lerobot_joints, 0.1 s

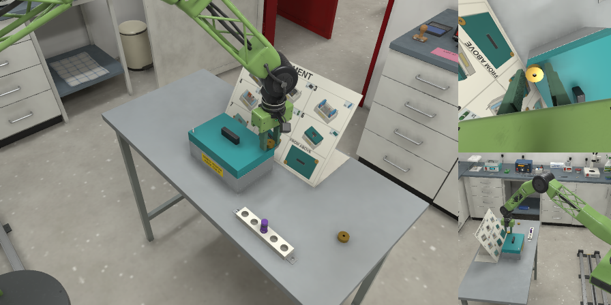R joints -5 60 79 0 41 -108, 1015 87 108, 0 0 -100, -92 -40 0, 37. Torso joints 816. Base. Camera 765 -669 818, 12 72 -68, 98 -17 -1
{"j1.pos": -5.2, "j2.pos": 59.7, "j3.pos": 78.9, "j4.pos": -0.1, "j5.pos": 41.3, "j6.pos": -108.4, "grip.pos": 36, "t1.pos": 815.6, "forward.pos": 0.0, "left.pos": 0.0, "turn_left.pos": 0.0}

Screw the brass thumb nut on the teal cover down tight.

{"j1.pos": -5.2, "j2.pos": 59.7, "j3.pos": 78.9, "j4.pos": 0.0, "j5.pos": 41.3, "j6.pos": -129.0, "grip.pos": 36, "t1.pos": 815.6, "forward.pos": 0.0, "left.pos": 0.1, "turn_left.pos": 0.0}
